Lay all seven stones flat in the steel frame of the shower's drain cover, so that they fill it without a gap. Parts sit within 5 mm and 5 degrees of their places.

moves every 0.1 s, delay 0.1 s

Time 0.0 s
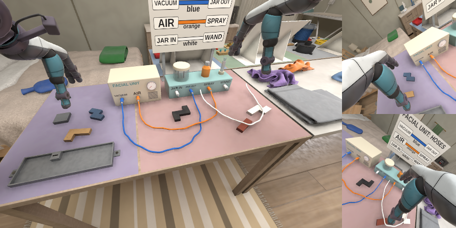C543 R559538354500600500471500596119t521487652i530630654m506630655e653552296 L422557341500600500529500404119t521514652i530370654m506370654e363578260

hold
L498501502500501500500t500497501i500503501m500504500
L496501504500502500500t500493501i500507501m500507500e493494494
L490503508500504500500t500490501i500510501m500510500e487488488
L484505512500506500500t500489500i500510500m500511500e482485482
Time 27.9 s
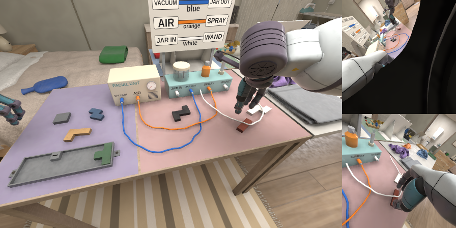C543 R567579347501600501580499560042t521527653i530589655m506589654e654527296 L363575322503600501405503468067t521485653i530399655m505398655e344571220

R502505499500516500500e489473509 L461499505500499500500
R502505499499518499500e487475511 L459500506500498500500e498490508
R502505499499518499500e487478511 L458500507e496482505
R503504498500518499500e488481510 L458498506500498501500
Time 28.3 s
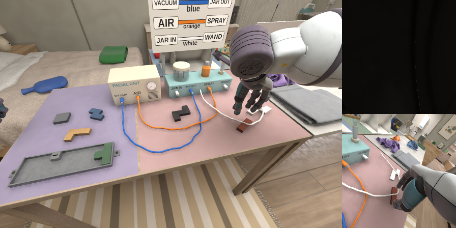C543 R568581346501600501592499539042t521527653i530589655m506589654e650516299 L347575325504600501406504466067t521485653i530399655m505398655e343568222

R503504498500518499500e489484509 L458497506
R503505498500518500500e489487509 L462497507500498501500e501487515
R502506498499518500500 L468500507e499483511
R502505498499518500500e490492508 L476498505500499502500
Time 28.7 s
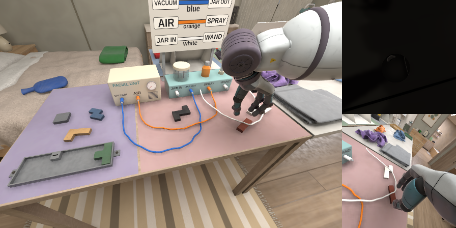C543 R570583345502600501599498513042t521527653i530589655m506589654e645510303 L330575327504600501407504463067t521485653i530399655m505398655e343562227

R503506497499518499500 L485499502
R503503498500518499500e493494506 L492499502
R502504499500518500500
R501503499500518500500
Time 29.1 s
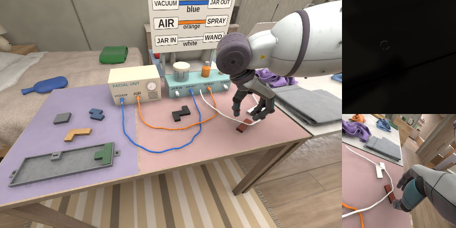C542 R571585344503600500599497490042t521527653i530589655m506589654e642508306 L324575328503600501407503463067t521485653i530399655m505398655e343557230

R502503498499518500500 L500500500
R502502498499518500500e498499502
R503502499500518500500
R502502499500518500500
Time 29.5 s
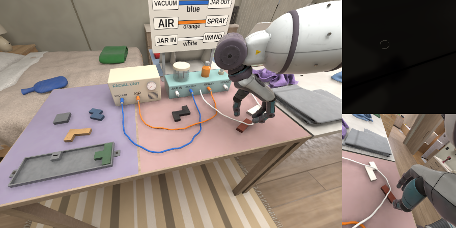C543 R571586343502600499593498464042t521527653i530589655m506589654e641508307 L324575328502600501407502463067t521485653i530399655m505398655e343557230

R502503499500517500500e502509501
R502503499499517500500
R502503499499518500500
R502505499500517500500
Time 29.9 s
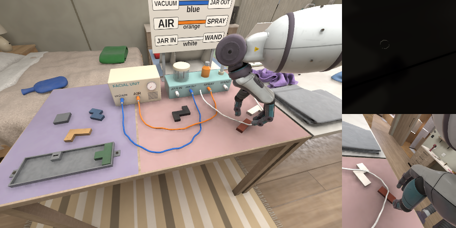C543 R572588343502600499579497438042t521527653i530589655m506589654e641511307 L324575328502600501407502463067t521485653i530399655m505398655e343557230

R502509499500513500500
R501511499500508500500
R500510499500504500500
R500507499
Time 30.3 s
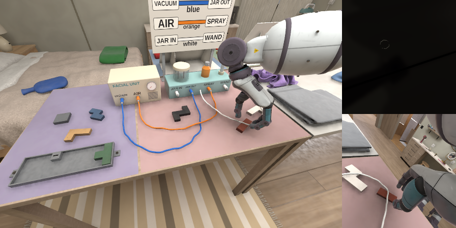C543 R573591342502600498567497426042t521527653i530589655m506589654e642513307 L324575328502600501407502463067t521485653i530399655m505398655e343557230

hold
R500501500
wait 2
R500501500
R500502500
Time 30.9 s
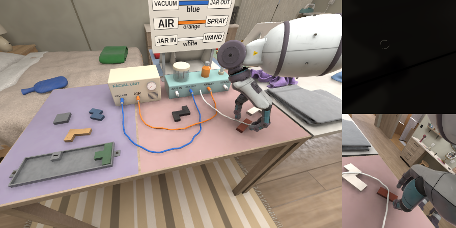C543 R573593342502600498567497426042t521527653i530589655m506589654e642514307 L324575328502600501407502463067t521485653i530399655m505398655e343557230

R501505500
R501507500
R501510500
R500511500
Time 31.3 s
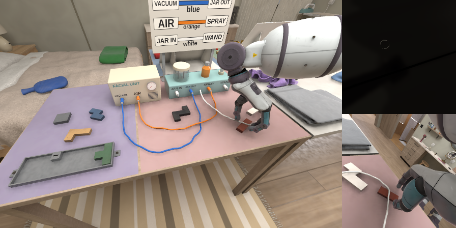C542 R573595342502600498567497426042t521527653i530589655m506589654e642514308 L324575328502600501407502463067t521485653i530399655m505398655e343557230

R500512500
R499511500
R500510501
R500508501
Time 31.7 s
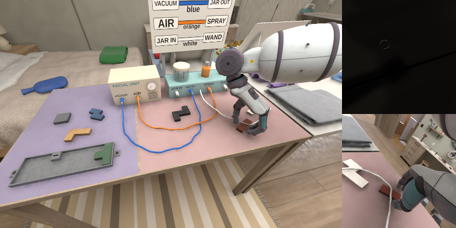C543 R573599342502600498567497426042t521527653i530589655m506589654e642516309 L324575328502600501407502463067t521485653i530399655m505398655e343557230

R500505500
R500503500
hold
hold
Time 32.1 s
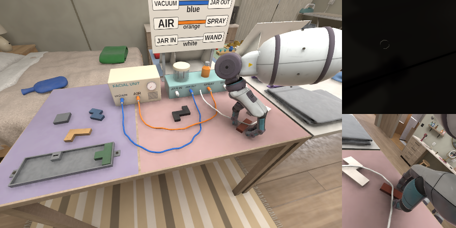C543 R573602342502600498567497426042t521527653i530589655m506589654e641517309 L324575328502600501407502463067t521485653i530399655m505398655e343557230

hold
Rt500503500i500496500m500497500
Rt500507500i500493500m500493500
Rt500510500i500490500m500490500
Rt500511500i500489500m500489500
